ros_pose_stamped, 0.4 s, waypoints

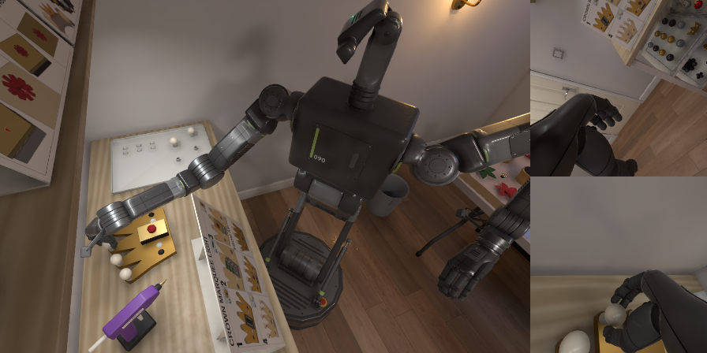R 535 -533 61, 0 0 -100, 22 -98 0, 33, tips 17 23 124, 24 70 126, 6 71 125, -10 42 56, -22 42 51. L 114 435 162, 35 27 -89, -77 63 -11, 60, tips 15 -9 124, 21 -84 125, 4 -84 125, -12 -85 122, -27 -84 111. Base. Camera 632 90 896, -58 -31 -75, -53 85 5
right_pose: {position: {x: 0.5346, y: -0.5328, z: 0.0605}, orientation: {x: -0.994, y: -0.110, z: 0.002, w: 0.002}}
right_gripper: {position: 0.0328}
right_thumb: {thumb_x: 0.0166, thumb_y: 0.0227, thumb_z: 0.1244}
right_index: {index_x: 0.0242, index_y: 0.0705, index_z: 0.1258}
right_middle: {middle_x: 0.0061, middle_y: 0.0705, middle_z: 0.1252}
right_ring: {ring_x: -0.0101, ring_y: 0.0423, ring_z: 0.0561}
right_little: {little_x: -0.0218, little_y: 0.0415, little_z: 0.0507}
left_pose: {position: {x: 0.1139, y: 0.4348, z: 0.1615}, orientation: {x: -0.428, y: 0.874, z: 0.045, w: 0.225}}
left_gripper: {position: 0.0601}
left_thumb: {thumb_x: 0.0153, thumb_y: -0.0093, thumb_z: 0.1244}
left_index: {index_x: 0.0210, index_y: -0.0845, index_z: 0.1254}
left_middle: {middle_x: 0.0041, middle_y: -0.0842, middle_z: 0.1251}
left_ring: {ring_x: -0.0124, ring_y: -0.0851, ring_z: 0.1216}
left_little: {little_x: -0.0266, little_y: -0.0836, little_z: 0.1107}
base: {forward: 0.0000, left: 0.0000, turn_left: 0.000}

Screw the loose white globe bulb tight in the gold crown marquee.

right_pose: {position: {x: 0.5336, y: -0.5328, z: 0.0612}, orientation: {x: -0.869, y: -0.494, z: 0.001, w: 0.000}}
right_gripper: {position: 0.0381}
right_thumb: {thumb_x: 0.0155, thumb_y: 0.0202, thumb_z: 0.1244}
right_index: {index_x: 0.0242, index_y: 0.0730, index_z: 0.1258}
right_middle: {middle_x: 0.0061, middle_y: 0.0727, middle_z: 0.1253}
right_ring: {ring_x: -0.0100, ring_y: 0.0403, ring_z: 0.0607}
right_little: {little_x: -0.0218, little_y: 0.0400, little_z: 0.0537}
left_pose: {position: {x: 0.1132, y: 0.4344, z: 0.1619}, orientation: {x: -0.428, y: 0.874, z: 0.045, w: 0.225}}
left_thumb: {thumb_x: 0.0154, thumb_y: -0.0090, thumb_z: 0.1244}
left_index: {index_x: 0.0210, index_y: -0.0841, index_z: 0.1256}
left_middle: {middle_x: 0.0041, middle_y: -0.0840, middle_z: 0.1248}
left_ring: {ring_x: -0.0124, ring_y: -0.0858, ring_z: 0.1216}
left_little: {little_x: -0.0275, little_y: -0.0868, little_z: 0.1092}
base: {forward: 0.0001, left: 0.0001, turn_left: 0.000}
